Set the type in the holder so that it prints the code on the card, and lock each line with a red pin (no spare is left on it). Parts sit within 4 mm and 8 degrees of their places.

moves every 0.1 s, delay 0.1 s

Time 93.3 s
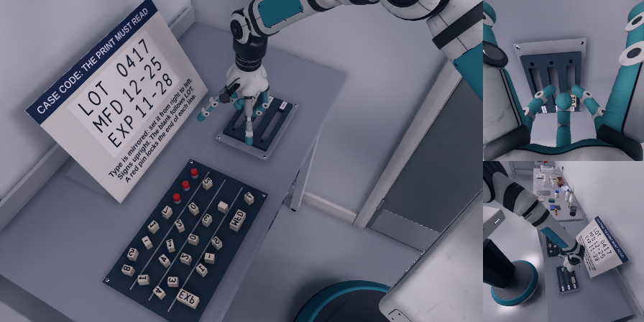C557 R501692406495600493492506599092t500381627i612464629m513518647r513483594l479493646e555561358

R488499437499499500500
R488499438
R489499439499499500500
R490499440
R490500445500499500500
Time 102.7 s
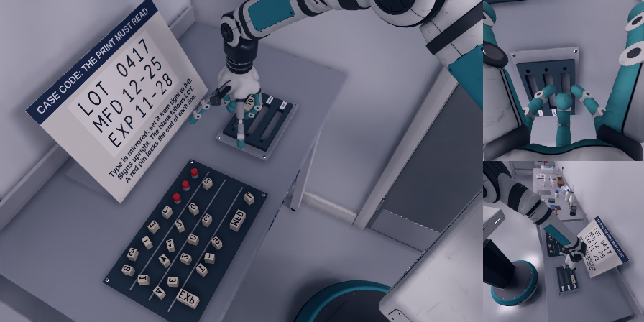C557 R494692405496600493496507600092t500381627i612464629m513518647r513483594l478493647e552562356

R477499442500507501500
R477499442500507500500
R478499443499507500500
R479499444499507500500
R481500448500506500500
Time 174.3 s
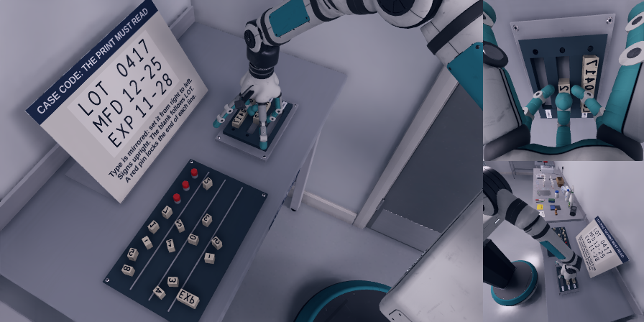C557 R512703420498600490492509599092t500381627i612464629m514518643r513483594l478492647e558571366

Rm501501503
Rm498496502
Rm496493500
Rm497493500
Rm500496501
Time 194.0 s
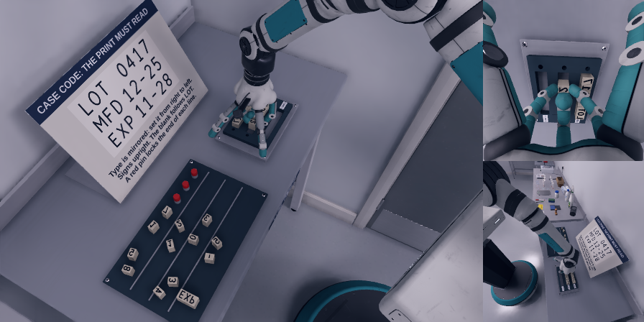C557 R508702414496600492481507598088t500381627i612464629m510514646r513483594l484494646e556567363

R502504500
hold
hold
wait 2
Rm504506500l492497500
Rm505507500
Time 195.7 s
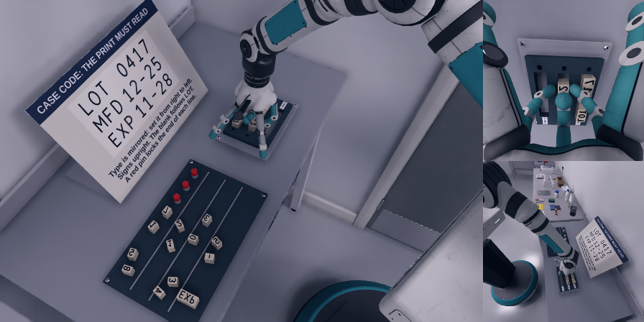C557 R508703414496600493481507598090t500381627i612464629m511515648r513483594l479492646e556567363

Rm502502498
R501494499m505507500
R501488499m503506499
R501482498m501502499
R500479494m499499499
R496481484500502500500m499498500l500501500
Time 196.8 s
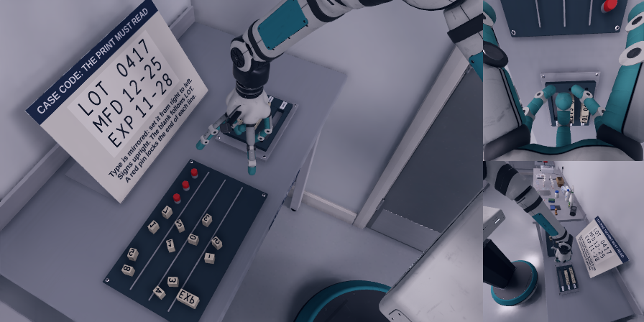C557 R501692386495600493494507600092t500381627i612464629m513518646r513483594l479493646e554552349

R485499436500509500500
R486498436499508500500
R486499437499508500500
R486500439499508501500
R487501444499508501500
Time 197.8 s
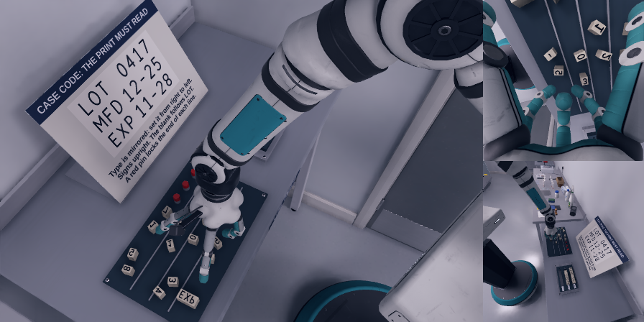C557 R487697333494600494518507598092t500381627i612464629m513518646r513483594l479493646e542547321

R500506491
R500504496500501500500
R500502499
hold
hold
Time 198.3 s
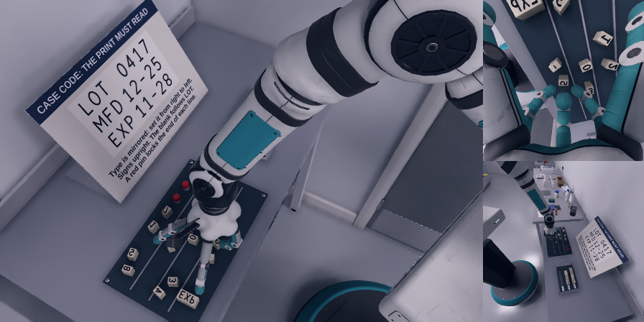C557 R486699331494600494519507598092t500381627i612464629m513518646r513483594l479493646e540548320

R502499500
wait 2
R502504501500499500500
R503508501500498500500
R503510501
R501510500
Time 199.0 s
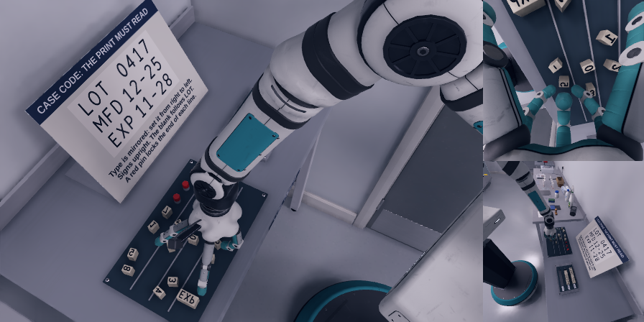C557 R487702332494600494518507598092t500381627i612464629m513518646r513483594l479493646e539550321

R501508500
R502505500
hold
hold
hold
Rm496495500l506502500
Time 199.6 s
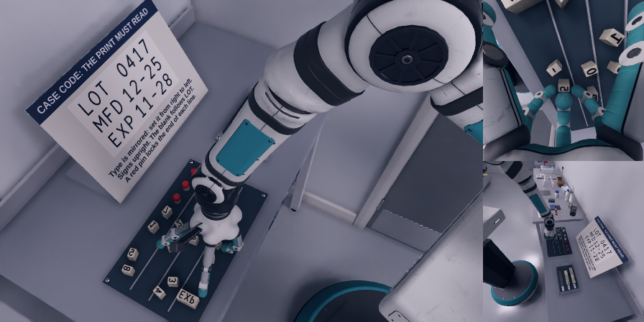C557 R487704332494600494518507598092t500381627i612464629m513518646r513483594l479493646e538552321

hold
hold
hold
Rm498498500l503501500
Rm497497500l504501500
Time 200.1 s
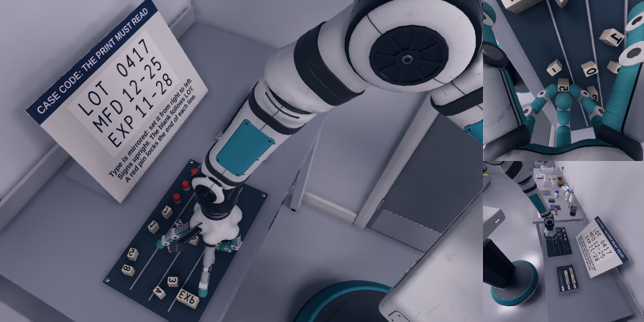C557 R487704332494600494518507598089t500381627i612464629m510514648r513483594l483494647e538552321

Rm496495499l506502499
Rm496495498l507502498
Rm495495496l507503497
Rl507504495
hold
hold
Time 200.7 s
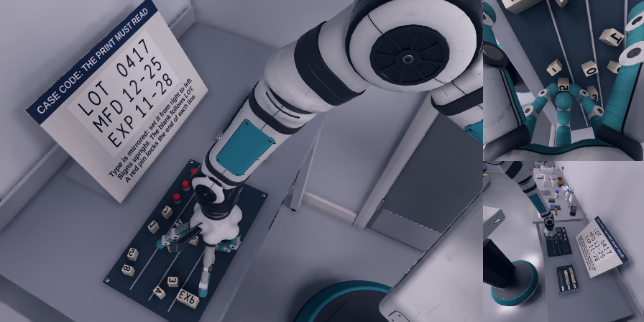C557 R487704332494600494518507598088t500381627i612464629m511513647r513483594l485494647e538552321

R501493500
R501487500
R502480502
R503477506500499501500
R504479516500498501500
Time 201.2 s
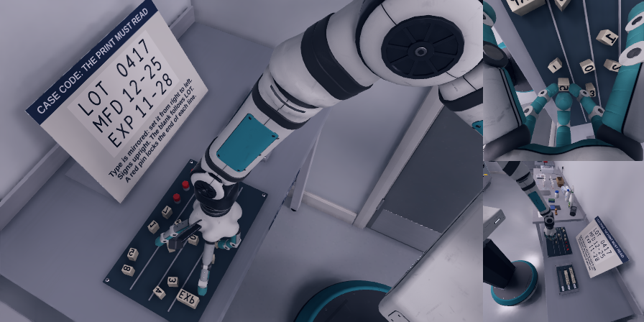C557 R487698332494600494517507598088t500381627i612464629m511513647r513483594l485494647e542547321

R507484527500497500500
R511489540500495499500
R514493550500493500500
R515496557500493500500
R516498560500493500500
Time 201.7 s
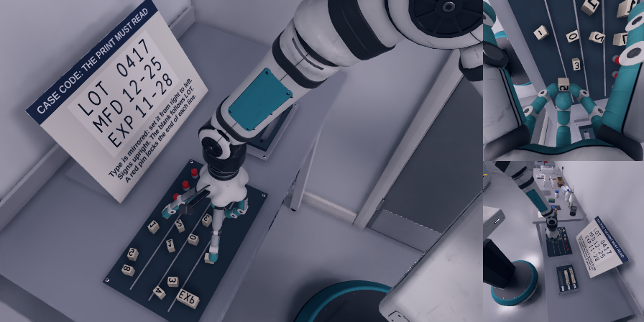C557 R492692352494600493508507599088t500381627i612464629m511513647r513483594l485494647e548546332

R516499560500493500500
R517499559500492500500
R516499559501492500500
R516499558501493500500
R515500554501494500500
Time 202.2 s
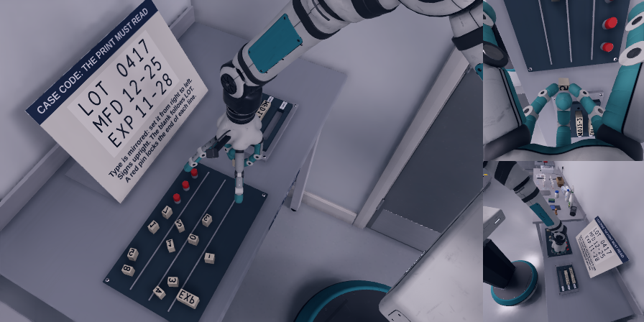C557 R500692384495600492494508600088t500381627i612464629m511513647r513483594l485494647e553552348

R514503548501494500500
R511507540501495500500
R509509533500496500500
R507510523500497500500
R505509515501498500500
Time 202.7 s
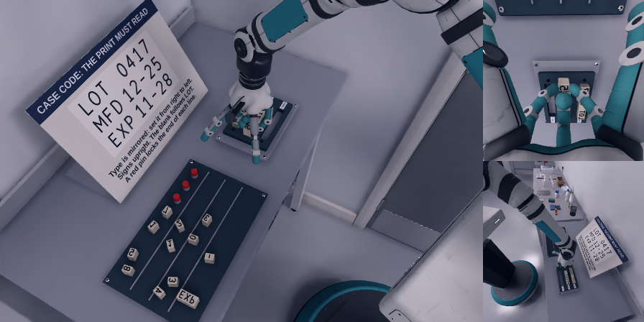C557 R506696407496600491485508599088t500381627i612464629m511513647r513483594l485494647e556561359

R503507507
R502504503
R501502501
hold
R501500500
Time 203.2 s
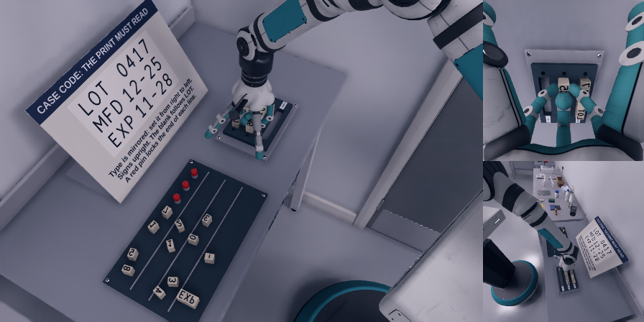C557 R507699410496600492484507598088t500381627i612464629m511513647r513483594l485494647e556563360

hold
hold
hold
R502500501501499501500
R502501503501499502500
R502502503
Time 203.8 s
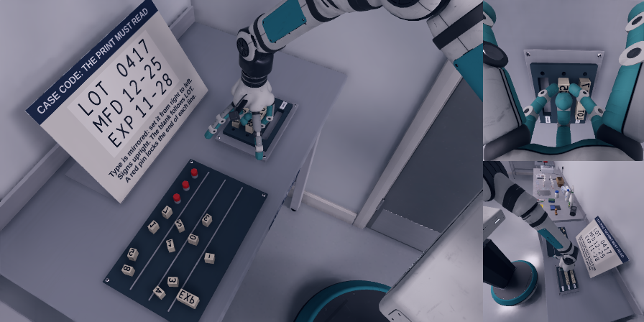C557 R507699410495600493483506598088t500381627i612464629m511513647r513483594l485494647e556563361

R502503502
R502504501
R502505500
R502505500
R502504500
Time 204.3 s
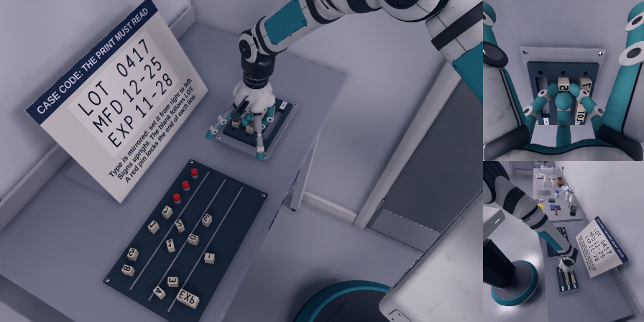C557 R507702411494600493483506598088t500381627i612464629m511513647r513483594l486494646e556565362

R502502500
hold
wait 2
Rm503504500l493498500
Rm505507500l492497500
Rl492497500
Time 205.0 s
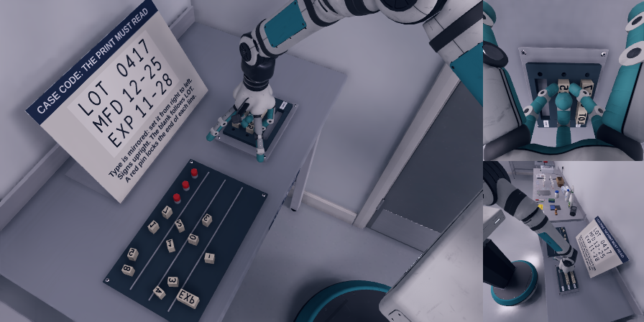C557 R507703411494600493483506598090t500381627i612464629m513515647r513483594l482493646e556566362

Rm503505500l494498500
Rm501503501l499500500
Rm500502502
Rm499501502l502501500
Rm498499502
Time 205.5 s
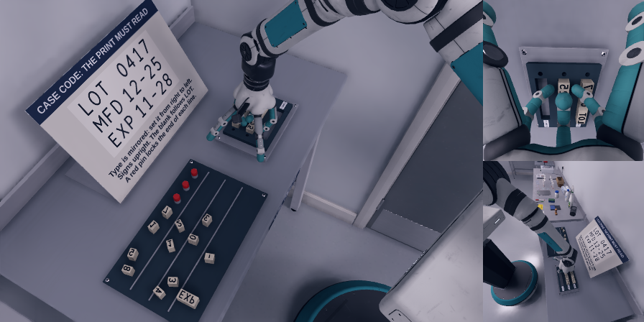C557 R507703411494600493483506598092t500381627i612464629m514518647r513483594l478491646e556566362

Rm498499502
Rm499499501
Rm500499499
Rm501499498
R501498499m501500498
R501494499m501502499l500501500
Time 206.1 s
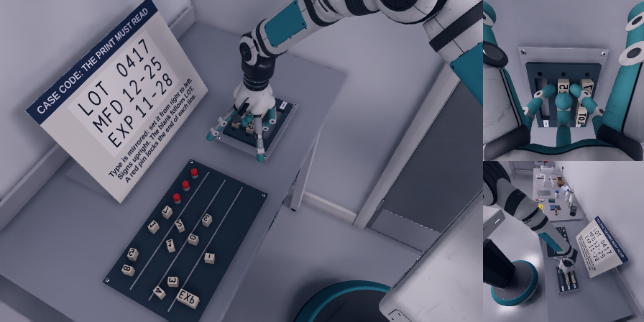C557 R507702411494600493483506598091t500381627i612464629m513516647r513483594l479492646e556566362

R501489499l500501501
R501483498500499500500
R500480494500497500500
R496481483500493500500
R493486471500489500500
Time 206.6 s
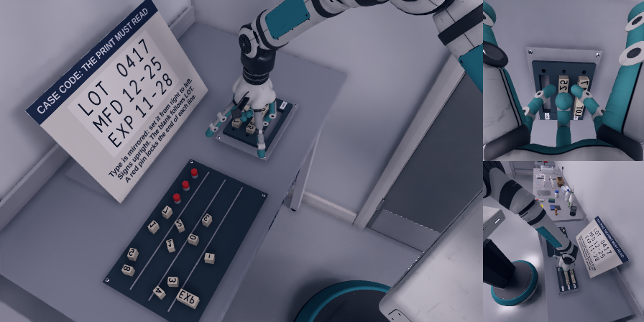C557 R506695408495600493478506597092t500381627i612464629m513518647r513483594l479493647e557559358

R488490457500483500500
R485494445499478500500
R483497439499475500500
R483498437500474500500
R483498437500474499500
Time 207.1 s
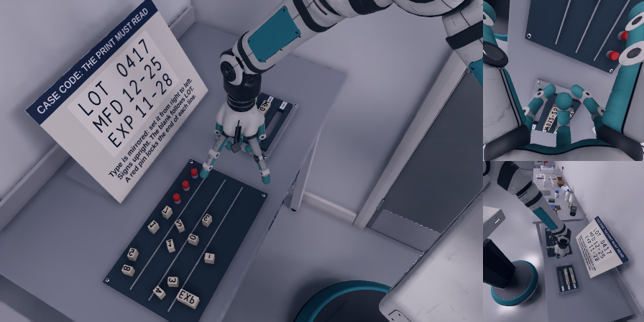C557 R498692379498600492441506581092t500381627i612464629m513518647r513483594l479493647e551551344

R483498437500474499500
R484499436499474500500
R483499436499474500500
R483499437499474500500
R482499437499474500500
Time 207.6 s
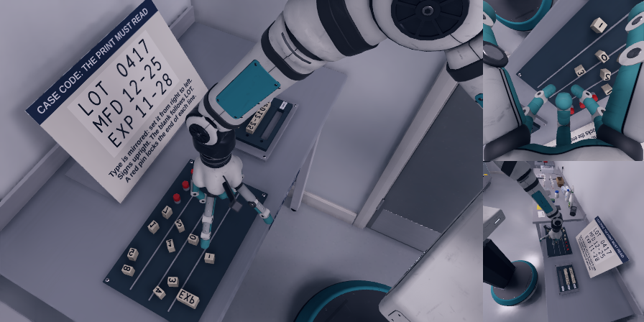C557 R488692345503600492410506543092t500381627i612464629m513518647r513483594l479493647e543548326

R483499438500474500500
R483499439500475500500
R485500444499477500500
R487502450499479500500
R489506458500483500500
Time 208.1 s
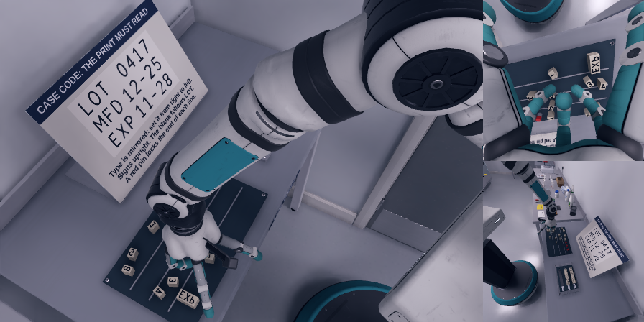C557 R478693312507600495400507496092t500381627i612464629m513518647r513483594l479493647e537550309

R491508466500486500500
R495509476499490500500
R497508484499493501500
R499507491
R500505496500499500500
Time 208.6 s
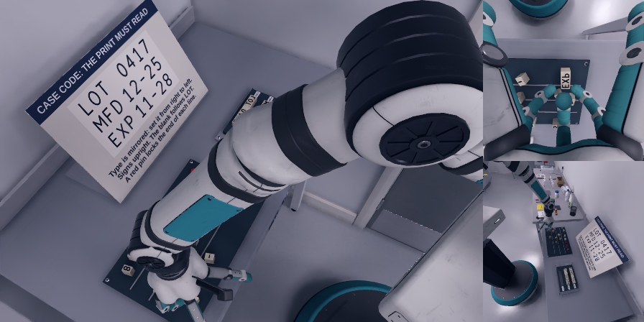C557 R475698302508600496402507483092t500381627i612464629m513518647r513483594l479493647e533554302

hold
R501500499
hold
hold
hold
R501504501
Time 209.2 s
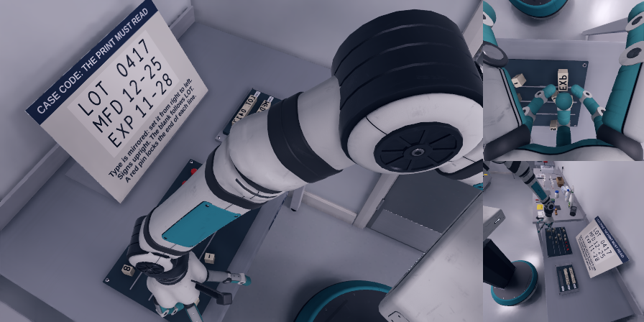C557 R475698301508600496402507483092t500381627i612464629m513518647r513483594l479493647e533555302

R501510501
R501512500
R501510499
R501507499
R501503500
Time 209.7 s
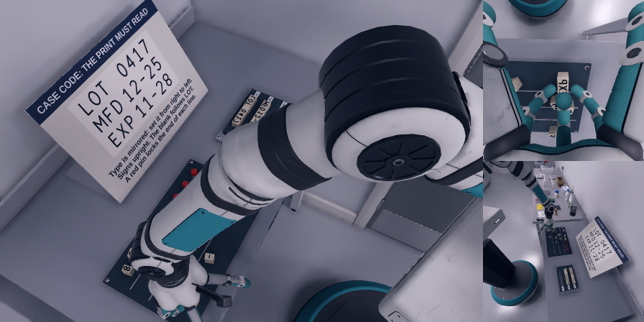C557 R474704301508600496402508483092t500381627i612464629m513518647r513483594l479493647e530559302

R501501500
hold
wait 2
Rm496495500l506502500
hold
Rm497496500
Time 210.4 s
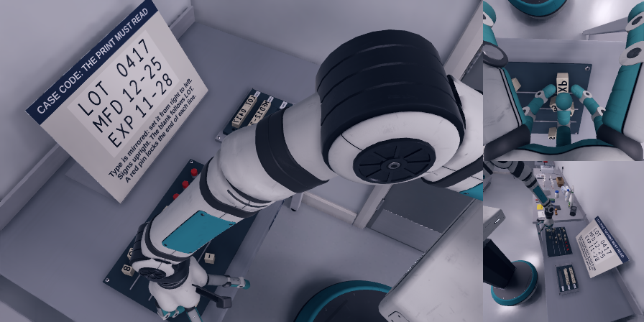C557 R474705301508600496402507483089t500381627i612464629m511515647r513483594l482494647e530560302

hold
Rm498498499l503502498
Rm497497498l504503497
Rm497496498l505504497
Rm496495497l505504497
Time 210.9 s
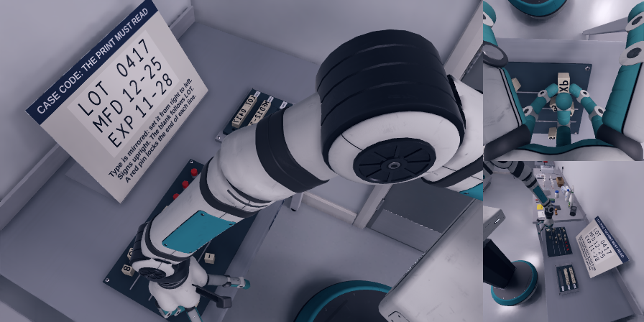C557 R474705301508600496402507483089t500381627i612464629m511514647r513483594l484495647e530560302

Rm495494496l505504497
Rm494494496l505504497
hold
hold
R501493501
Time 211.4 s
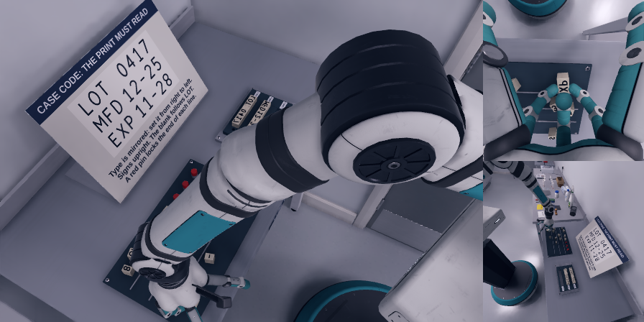C557 R474704301508600496402508483088t500381627i612464629m510513647r513483594l484495647e530560302

R501486501
R502479502500501501500
R505477505500503500500
R509479516500506500500
R513484528500510500500
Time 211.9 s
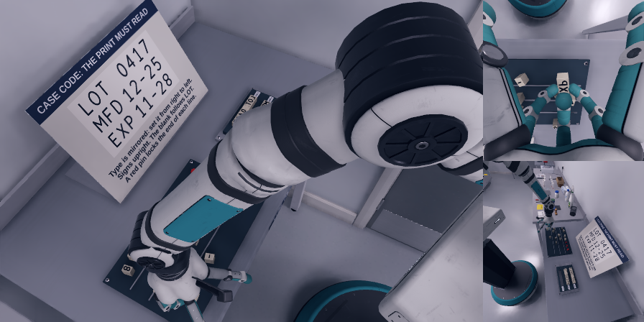C557 R477694306507600496401507489088t500381627i612464629m510513647r513483594l484495647e534552304

R519489543500516500500
R523493554500521500500
R526496560500523500500
R527497561500524500500
R527498562500524500500
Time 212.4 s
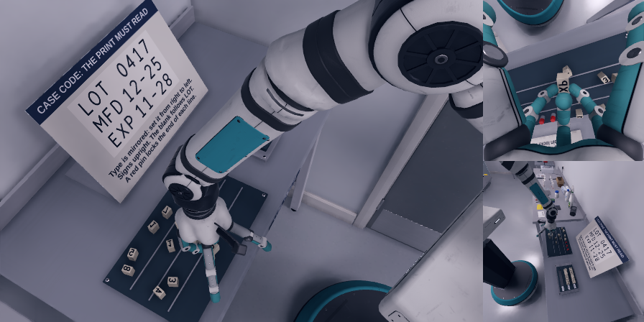C557 R487692333505600493403507524088t500381627i612464629m510513647r513483594l484495647e542547320

R527499562500524500500
R527499562500524500500
R527498562500524500500
R527498562501524500500
R528499563501524500500
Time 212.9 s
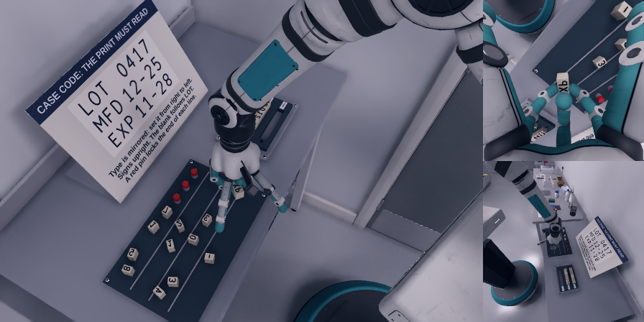C557 R501692366501600490424507564088t500381627i612464629m510513647r513483594l484495647e551547339

R527499563501524500500
R527499562500524500500
R526499561500524500500
R526500560501523500500
R524501556501521500500
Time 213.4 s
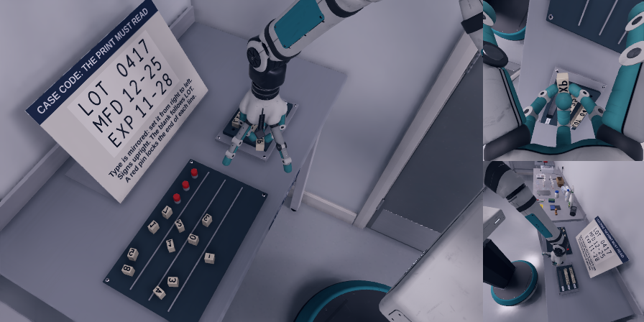C557 R515692400497599491459507591088t500381627i612464629m510513647r513483594l484495647e560552355

R522503550501519500500
R519507542501517500500
R516510534501513500500
R511511524501509500500
R508509515500506500500
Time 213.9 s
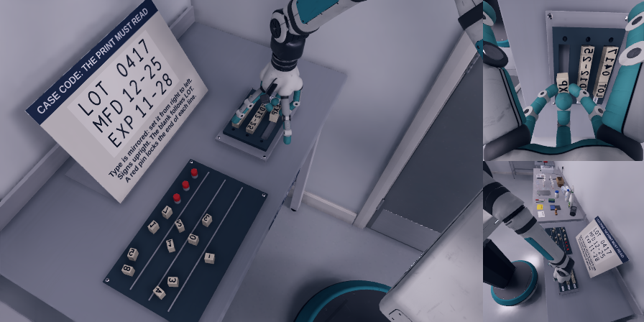C557 R524697422494600492487507599088t500381627i612464629m510513647r513483594l484495647e566560366

R505507508500503500500
R502504504501502500500
R501503500
hold
hold
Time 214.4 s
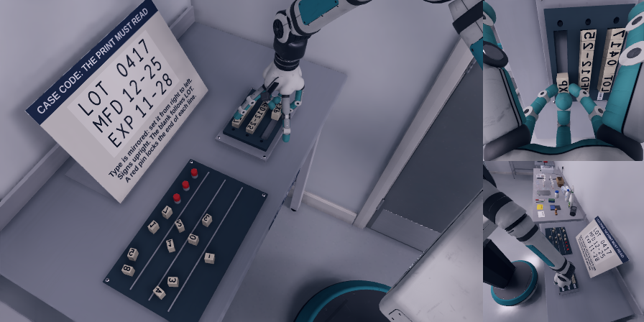C557 R525699423494600493490507599088t500381627i612464629m510513647r513483594l484495647e566563368

hold
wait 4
R501500500500502499500
R501502502500504499500
R501503502
R502503501
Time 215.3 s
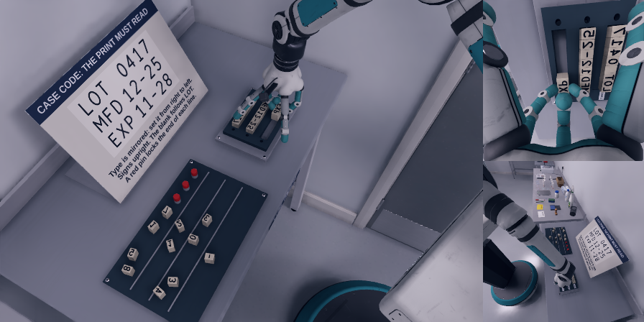C557 R525700424495600493493507600088t500381627i612464629m510513647r513483594l484495647e566564368

R502504500500500500500
R502505500
R502505500
R502504500
hold
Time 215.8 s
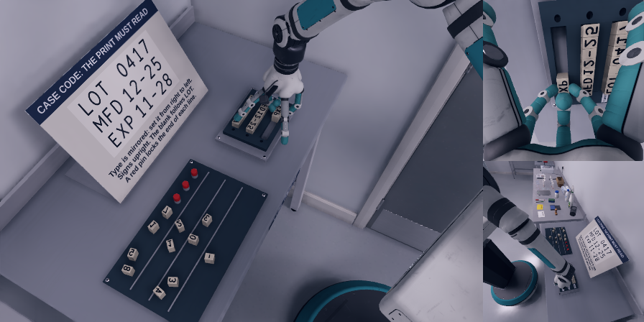C557 R526703424495600493493507600088t500381627i612464629m511513647r513483594l484495647e565566369

hold
hold
Rm504506500l493498500
Rm505507500l492497500
Rl492497500
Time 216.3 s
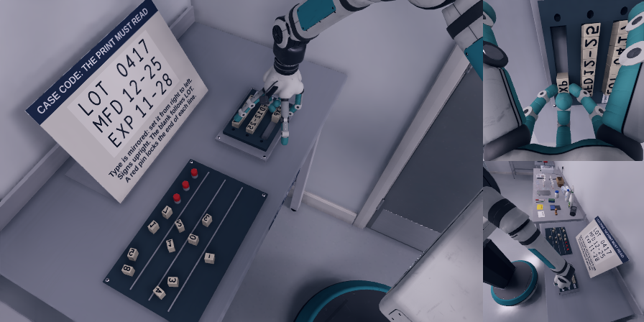C557 R526703424495600493493507600091t500381627i612464629m513516646r513483594l480494646e565566369

Rl496499500
Rm501502501l501500500
Rm501501502l503501500
Rm499499502
Rm498498502
hold
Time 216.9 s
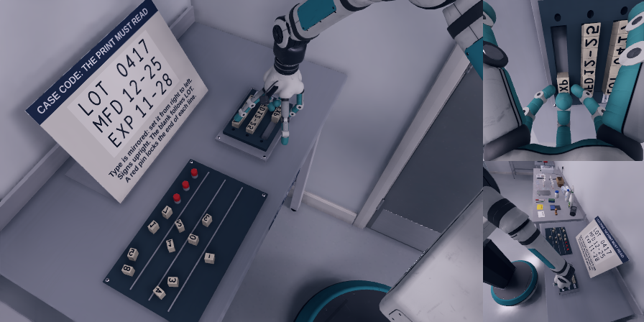C557 R526703424495600493493507600091t500381627i612464629m513516648r513483594l479494646e566566369

Rm498498500
Rm500500499
Rm501501498
hold
R501494499m501502500
R501488499
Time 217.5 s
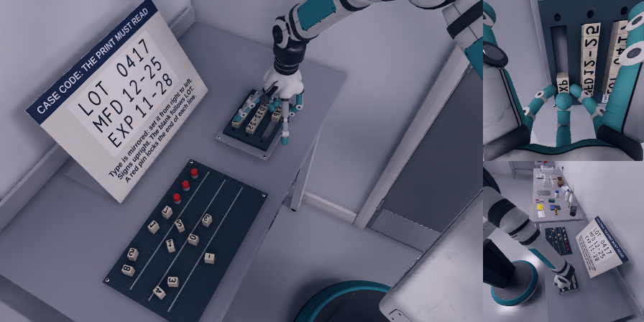C557 R526703424495600493493507600091t500381627i612464629m512516646r513483594l479494646e566566369

R499482498500499500500m501502500
R497481495500498500500l500499500
R489482487500494500500
R482486477500489500500
R472490467500483500500
